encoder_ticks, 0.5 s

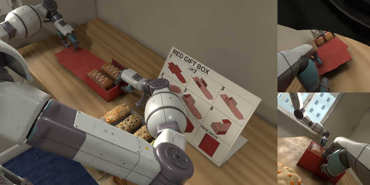R joints 48 50 -65 95 137 -39 -89, 589 -76 57, 10 58 -81, 12 80 59, 3, tips 20 52 151, 33 74 156, 5 76 157. L joints 43 37 -18 60 94 -94 -93, 673 381 26, 1 -29 -96, 0 96 -29, 30, tips 24 -23 135, 24 -93 136, 8 -54 93. Torso joints 564. Base. Camera -119 -759 938, 56 46 -68, 64 -77 0
2596,2617,1307,3124,3607,1605,1030,3,20,52,151,33,74,156,5,76,157,2533,2471,1844,2727,3122,974,989,30,24,-23,135,24,-93,136,8,-54,93,564,0,0,2048

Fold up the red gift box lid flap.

2587,2611,1316,3114,3618,1597,1014,0,25,76,141,29,48,146,6,59,148,2496,2470,1866,2755,3136,1004,1010,31,25,-23,135,24,-93,137,8,-54,93,564,0,0,2048
